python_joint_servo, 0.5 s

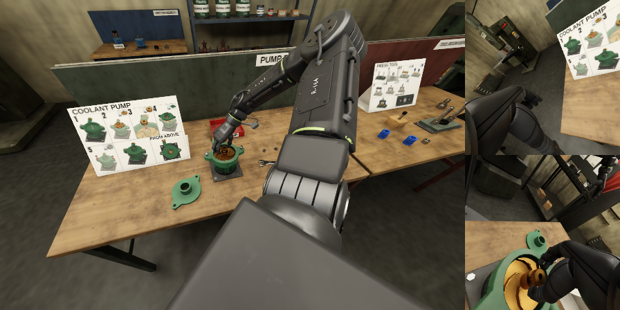R joints -18 119 -25 102 -8 42 62, 387 -424 135, 10 -3 -99, 28 96 0, 38, tips 13 14 105, 20 64 106, 5 65 105, -9 34 55, -18 33 50. L joints 104 37 -91 105 68 -81 69, 559 102 305, 0 0 -100, -100 0 0, 81, tips 13 10 103, 18 -89 104, 3 -90 105, -11 -90 102, -24 -88 86. Torso joints 749. Base. Head -56 48. Camera 98 -67 598, 38 -56 -74, -83 -56 0
right.servo_j([-0.314, 2.074, -0.430, 1.785, -0.140, 0.740, 1.078])
right.gripper.move(0.038)
right.move_thumb(0.013, 0.014, 0.105)
right.move_index(0.020, 0.064, 0.106)
right.move_middle(0.005, 0.065, 0.105)
right.move_ring(-0.009, 0.034, 0.055)
right.move_little(-0.018, 0.033, 0.050)
left.servo_j([1.816, 0.652, -1.580, 1.827, 1.194, -1.412, 1.207])
left.gripper.move(0.081)
left.move_thumb(0.013, 0.010, 0.103)
left.move_index(0.018, -0.089, 0.104)
left.move_middle(0.003, -0.090, 0.105)
left.move_ring(-0.011, -0.090, 0.102)
left.move_little(-0.024, -0.088, 0.086)
torso.move(0.749)
base.move(0.000, 0.000, 0.000)
head.move(-0.970, 0.830)

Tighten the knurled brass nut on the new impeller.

right.servo_j([-0.548, 2.016, -0.124, 1.600, -0.365, 1.134, 0.738])
right.gripper.move(0.030)
right.move_thumb(0.013, 0.019, 0.105)
right.move_index(0.020, 0.059, 0.106)
right.move_middle(0.005, 0.060, 0.105)
right.move_little(-0.018, 0.033, 0.049)
left.servo_j([1.816, 0.653, -1.580, 1.829, 1.195, -1.413, 1.208])
head.move(-0.969, 0.830)
